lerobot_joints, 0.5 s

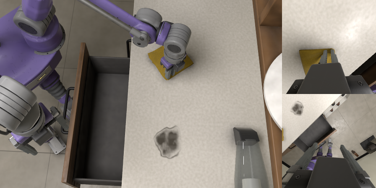R joints -18 10 61 -2 83 19, 426 -38 1196, 0 0 -100, 0 -100 0, 80. L joints 28 19 113 4 83 -33, 416 414 901, 0 0 -100, -9 -100 0, 12. Torso joints 288. Camera 698 6 1899, -27 26 -93, 67 74 1
{"right_j1.pos": -18.5, "right_j2.pos": 10.0, "right_j3.pos": 60.7, "right_j4.pos": -2.5, "right_j5.pos": 82.6, "right_j6.pos": 18.6, "right_grip.pos": 100, "left_j1.pos": 28.1, "left_j2.pos": 19.0, "left_j3.pos": 113.3, "left_j4.pos": 3.5, "left_j5.pos": 83.1, "left_j6.pos": -33.3, "left_grip.pos": 15, "t1.pos": 287.7}

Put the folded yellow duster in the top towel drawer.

{"right_j1.pos": -18.4, "right_j2.pos": 10.0, "right_j3.pos": 60.7, "right_j4.pos": -2.5, "right_j5.pos": 82.6, "right_j6.pos": 18.6, "right_grip.pos": 100, "left_j1.pos": 33.7, "left_j2.pos": 10.5, "left_j3.pos": 105.1, "left_j4.pos": 4.2, "left_j5.pos": 83.5, "left_j6.pos": -38.9, "left_grip.pos": 42, "t1.pos": 287.8}
